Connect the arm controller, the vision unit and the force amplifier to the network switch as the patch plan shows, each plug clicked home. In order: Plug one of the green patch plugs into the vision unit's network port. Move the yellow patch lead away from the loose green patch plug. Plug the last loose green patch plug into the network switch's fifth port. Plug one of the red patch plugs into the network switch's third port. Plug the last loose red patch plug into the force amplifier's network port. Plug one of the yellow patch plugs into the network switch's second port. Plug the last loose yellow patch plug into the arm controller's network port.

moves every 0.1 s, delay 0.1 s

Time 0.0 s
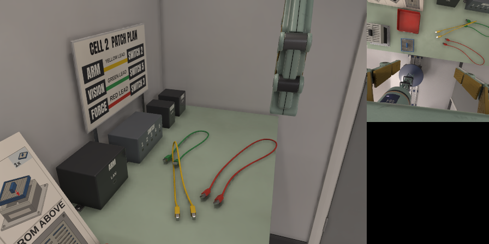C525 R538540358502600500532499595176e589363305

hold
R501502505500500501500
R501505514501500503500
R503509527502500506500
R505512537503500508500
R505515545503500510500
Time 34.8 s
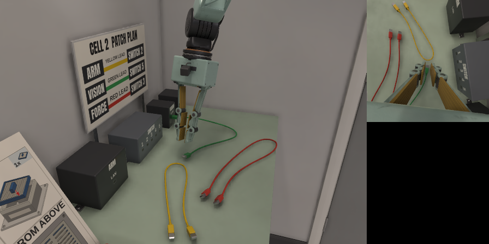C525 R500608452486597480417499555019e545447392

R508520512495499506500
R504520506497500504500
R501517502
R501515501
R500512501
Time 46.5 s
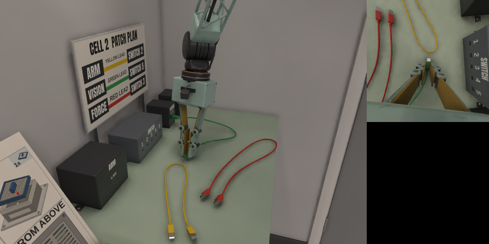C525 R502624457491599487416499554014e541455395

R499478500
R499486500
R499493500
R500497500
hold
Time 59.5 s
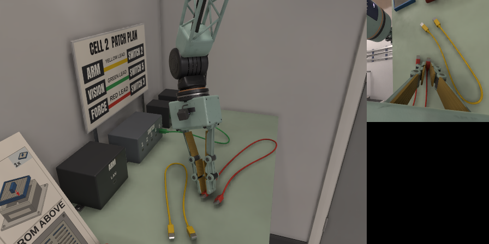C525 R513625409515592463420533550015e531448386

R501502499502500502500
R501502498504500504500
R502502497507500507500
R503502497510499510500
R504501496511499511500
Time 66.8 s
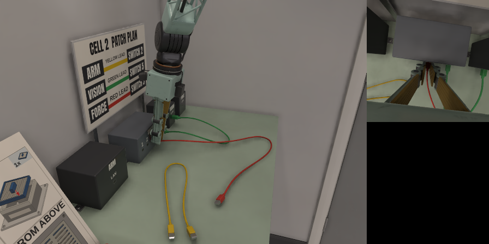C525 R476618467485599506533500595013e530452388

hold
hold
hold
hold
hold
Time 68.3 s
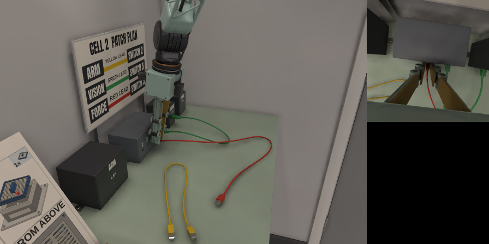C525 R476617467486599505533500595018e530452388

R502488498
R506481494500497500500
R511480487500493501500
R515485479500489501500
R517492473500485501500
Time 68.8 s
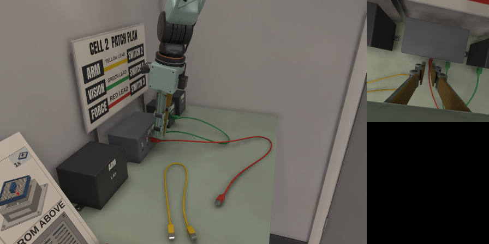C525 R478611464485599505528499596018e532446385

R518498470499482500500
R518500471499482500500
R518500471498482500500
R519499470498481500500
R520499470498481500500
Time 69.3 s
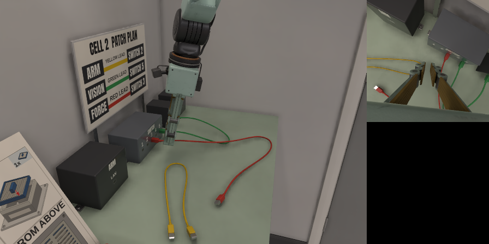C525 R487609449482598501498498600018e538437379

R519499470498482500500
R518498471498482500500
R517499470498482500500
R517498470498481500500
R518499471498481500500
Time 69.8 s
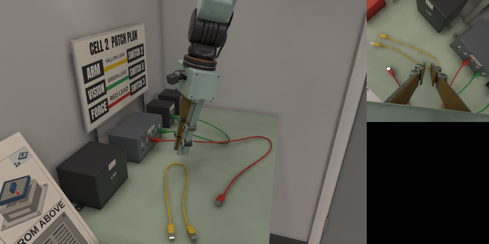C525 R498608432482598495462498593018e544430375

R519499471498482500500
R519499470498482500500
R519498469498482500500
R519499470498482499500
R519500471498481499500
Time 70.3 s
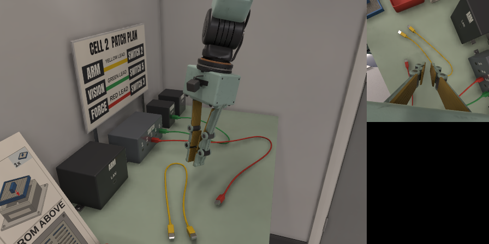C525 R507607418483598489437498577018e548425371

R518499471497481499500
R518499472497483500500
R516500475498484500500
R514500478498486499500
R511500483498489499500
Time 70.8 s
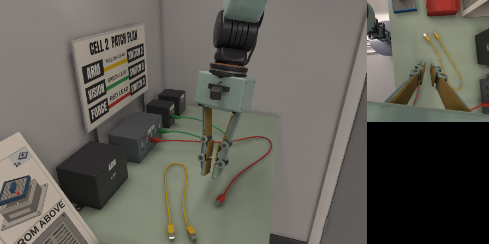C525 R517607402487598482414498551018e550421367

R508500487499493499500
R505500491499495499500
R502500495499497499500
R501500498
hold
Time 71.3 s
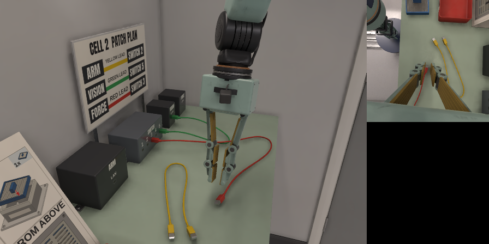C525 R520607397490598480409499542018e551420365

hold
hold
hold
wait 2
R501503502497501499500
R501505505494503498500
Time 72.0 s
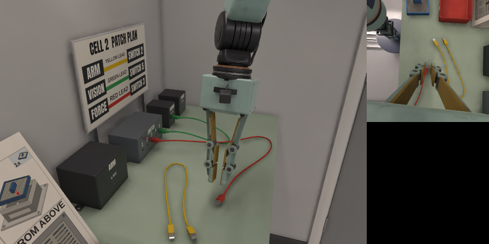C525 R520607396491597480409500542018e551420365

R502508509491504497500
R504508510488505496500
R504511512485507495500
R504512513484508495500
R504511512485507495500
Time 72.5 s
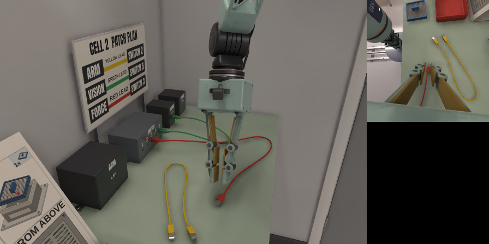C525 R522610401494593464413513548018e549430377

R504510510487506496500
R502513507491504497500
R501517504494503499500
R500518502
R500516500
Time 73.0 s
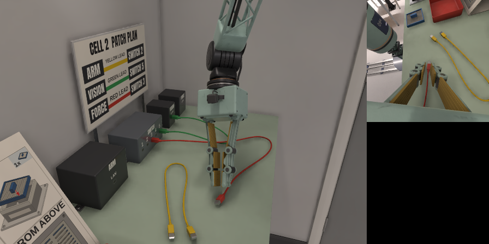C525 R523618406496584445419529551018e549447393

R500513499501500500500
R501511499
R502509499
R502507499
hold
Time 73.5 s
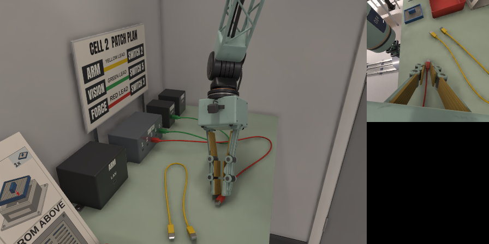C525 R523624405496584446419529552018e548452396

R500501499
R500501499
hold
R500501500500500500494
hold
hold
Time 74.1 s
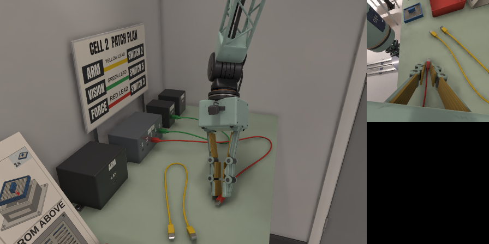C525 R524625405495584446419529552018e548452396

hold
hold
R501501499503500501500
R501501498506499503500
R502501497510499504500
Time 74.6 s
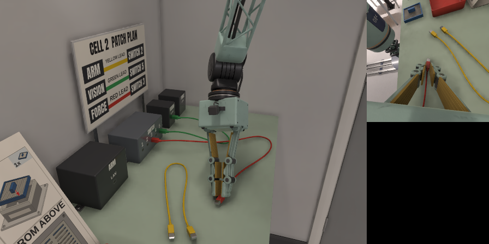C525 R524625405495585447419528552014e548451396

R502501497513499505500
R501501496515499506500
R501501497514498506500
R501501497511498504500
R501501498508499503500
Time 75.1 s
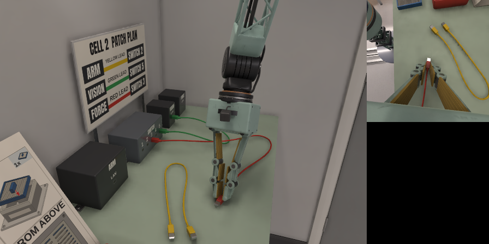C525 R525625403487594468416507554014e552439387

R501503499505499502500
R501504499
R500497499500500499500
R499488499
R499479499
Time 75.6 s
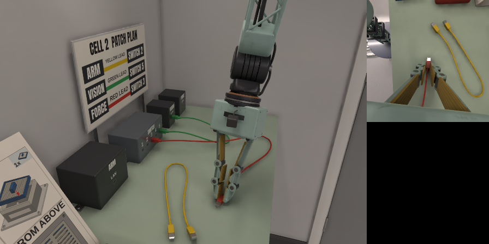C525 R525626403483596476416499554014e553435384

R499477500
R500482500
R500489500
R500496500
hold
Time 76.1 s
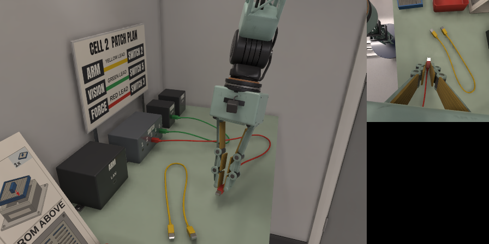C525 R525616402484596476416499554014e555428377

hold
hold
R500500509500502500493
R499499519500505500493
R498498532500508500493
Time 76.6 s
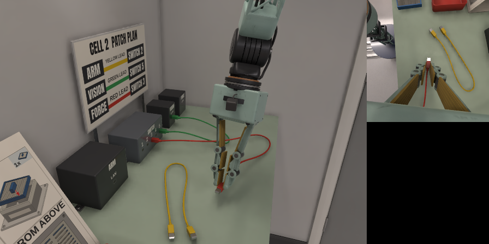C525 R525616404484596476416500555014e555428378

R497497541500511501500
R497498549500514501500
R497498554501515501500
R497498555502515501500
R498498555502515500500
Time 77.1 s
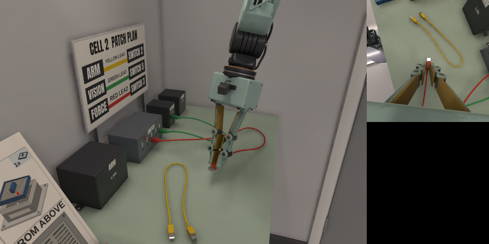C525 R523614428479595478431501572013e559434385

R497498555502516501500
R496499555502516501500
R496499556503516501500
R496499555503516500500
R496499555503516501500
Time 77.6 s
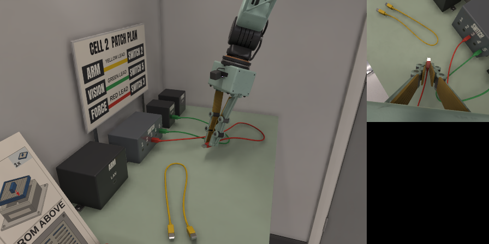C525 R522613457475596485454502589013e563444394

R496500555502515501500
R496498557502515501500
R495498557502516501500
R495497557503516501500
R494497557504516501500
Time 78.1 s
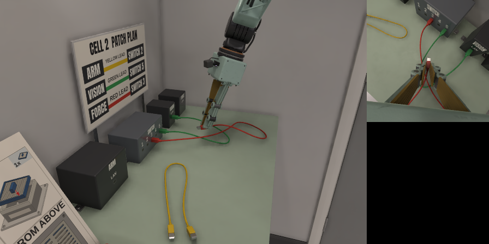C525 R520612486472596492479503598013e564456404

R494497556503516500500
R495498556503516500500
R496499555503515501500
R496499554503515501500
R497498555503516501500
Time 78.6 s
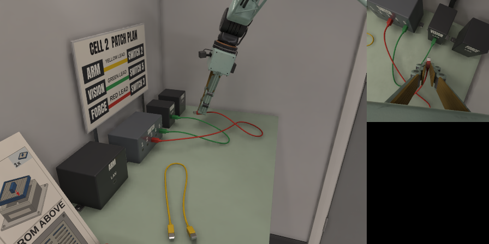C525 R518611515472596499506502600013e564472413

R497500556503516501500
R495503553503514501500
R492506545504512501500
R488513532504508501500
R486517519
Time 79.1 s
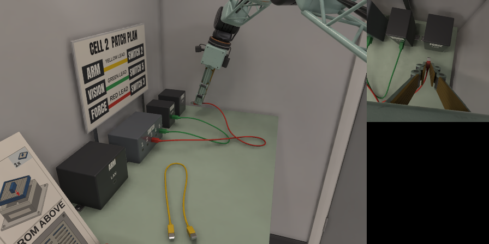C525 R516611541473596507530502595013e563496423

R488517510503502501500
R492511504
hold
hold
R499500500
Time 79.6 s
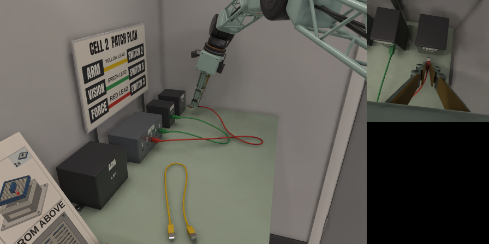C525 R512617544472596510533499595013e560504425

hold
hold
hold
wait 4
R495500501
R490499502
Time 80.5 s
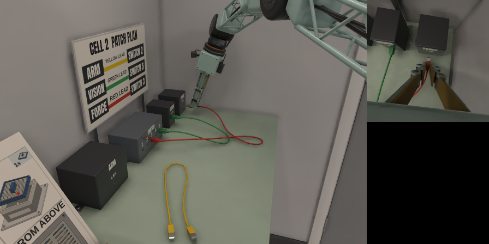C525 R512617544472596510533499595013e560504425

R489500502
R490499503
R492499503
R492500503
R491501503
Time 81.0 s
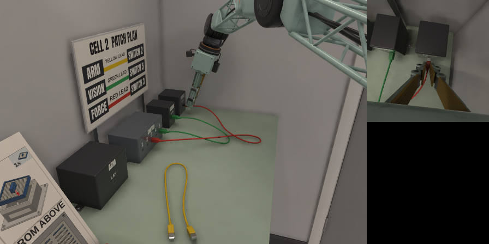C525 R507617546473596510533499595013e557509426

R489500504
R489500504
R488500504
hold
R492500503
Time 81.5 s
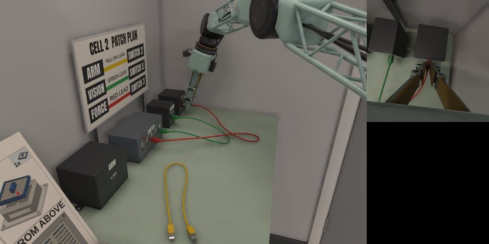C525 R504617547474596509532500595013e555515427

hold
hold
R497500501
R501500499
R501500498
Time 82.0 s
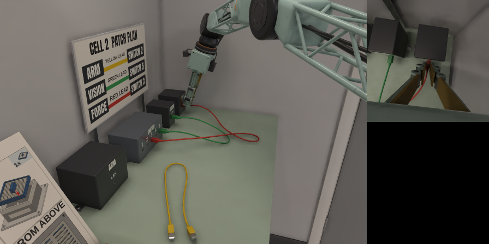C525 R504617547474596509532500595013e555515426

hold
hold
hold
R499500499499499501515
R499500499499499500505
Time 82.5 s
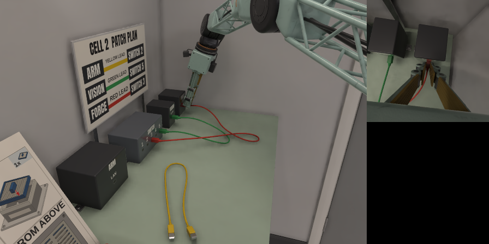C525 R504617547473596511533499594013e555511426

hold
hold
hold
R500500499
R501498499
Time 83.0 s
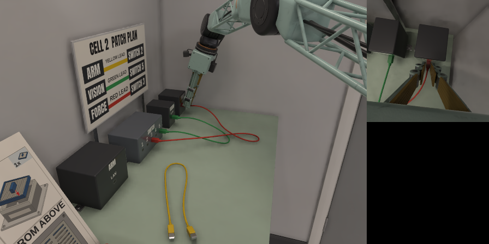C525 R504617547473596510532500595018e555513426

R503491499
R504483497
R504480485500495500500
R502483470500490500500
R499490457500486499500
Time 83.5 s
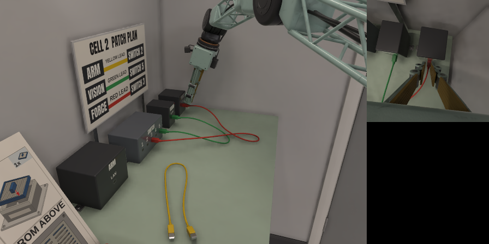C525 R505612544472596509530499595018e557505424

R496496449500484499500
R495499444499482499500
R495498443498481498500
R495496444498481498500
R494497444497481498500
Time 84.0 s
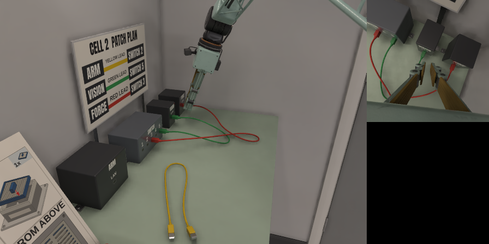C525 R504609518471596504502497600018e556476413

R496498443497481498500
R495500443497481498500
R494500443497481498500
R493500443497481498500
R493500444497481498500
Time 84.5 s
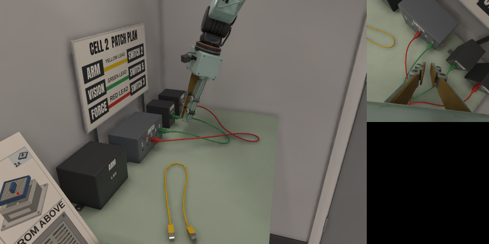C525 R501608488473596495469496595018e553458402

R494500444498481498500
R494499444498482498500
R494498444498482499500
R494498444497481499500
R494498445497481498500
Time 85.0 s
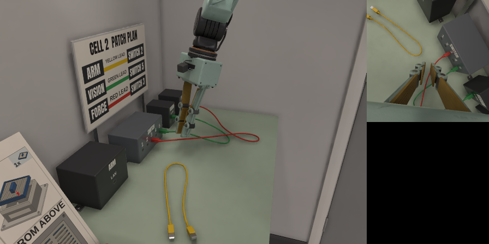C525 R498608459478597488440496580018e548445391

R493499445498481498500
R493499444498481498500
R494500445498481499500
R495501446498482499500
R496501446498482499500
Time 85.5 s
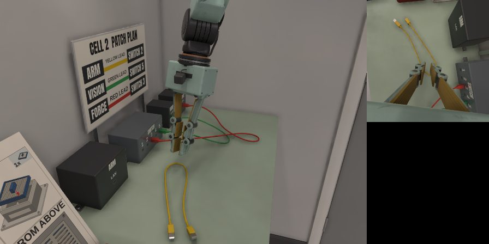C525 R495608429485597482417497556018e541435378

R495500445498481499500
R495500445499481499500
R495500445499482499500
R495500444499482499500
R495500445499482499500
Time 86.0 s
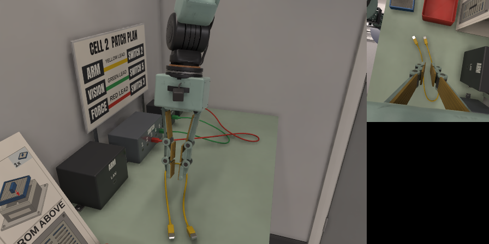C525 R493608401492598479403498526018e534427365

R495500448499483499500
R496499454498485499500
R496499463498488499500
R497500472498490499500
R497500481498493499500
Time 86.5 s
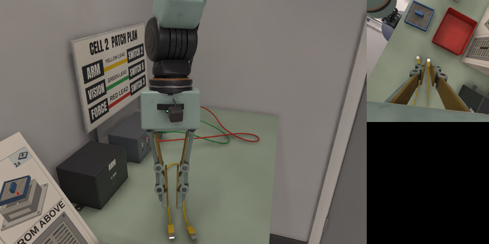C525 R491608375500598479400499498018e526421352

R497499489499496500500
R499499495
hold
hold
R499500500499500500500
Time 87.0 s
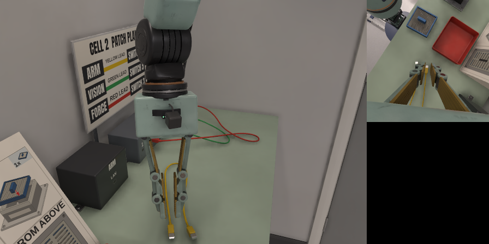C525 R490607369502598479400500490018e524420348

hold
hold
hold
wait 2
R500505506498500498500
R499509511495499496500
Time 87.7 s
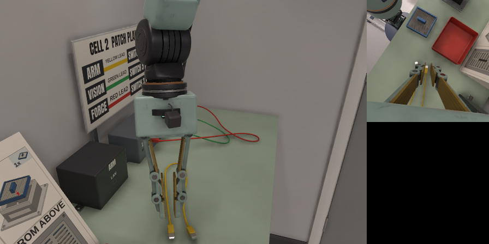C525 R490607369502597478400499490018e524420349

R497515518492498494500
R497518518492498493500
R497521515494499495500
R499521508496499497500
R500518503
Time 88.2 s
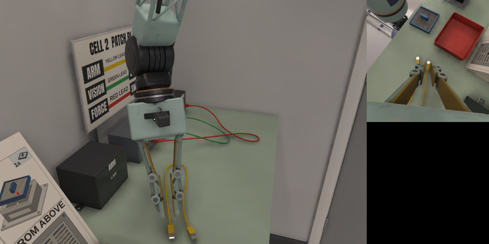C525 R489615377511594467401507488018e517434361

R499516501
R501513500
R501511501
R501509500
R500508499
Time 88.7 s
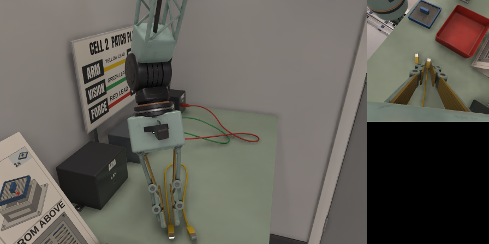C525 R489623378512593465401508487018e513441366

R500505500
hold
hold
hold
R500500500500500500494
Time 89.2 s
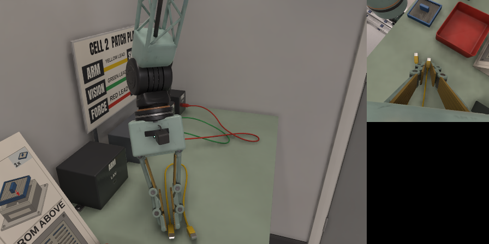C525 R489625378512593466401508487018e513442367

hold
hold
R500500500500500500504
hold
R501500499503500501500
R501501498506500503500
